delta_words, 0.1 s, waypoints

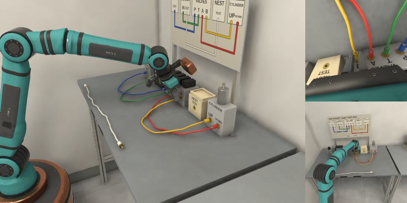R 91 509 1042, 35 92 16, -42 0 91, 13. Camera 558, -2 45 89, 100 4 0

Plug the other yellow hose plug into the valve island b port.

R right 12 away 6 tipaway 1 tipright 2 close 13
